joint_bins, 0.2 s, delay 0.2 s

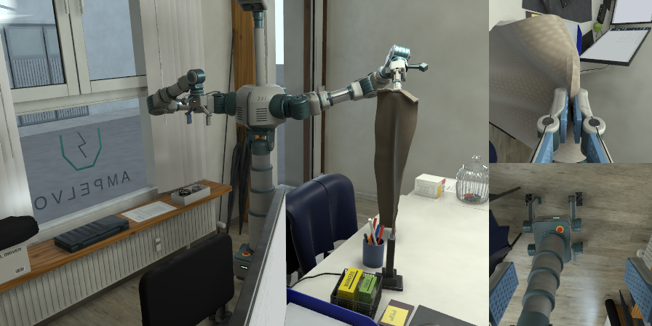R joints 94 36 -61 119 -72 115 -93, 361 -130 1174, 0 0 -100, 0 -100 0, 96. L joints 69 124 -42 86 119 -66 62, 274 728 1341, 80 15 -57, 59 -6 81, 4. Torso joints 395. Base. Camera 1949 1033 1539, -83 -48 -27, -49 87 -4

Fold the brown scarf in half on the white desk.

128 128 128 128 128 128 128 255 110 123 147 122 128 129 133 0 128 128 128 128
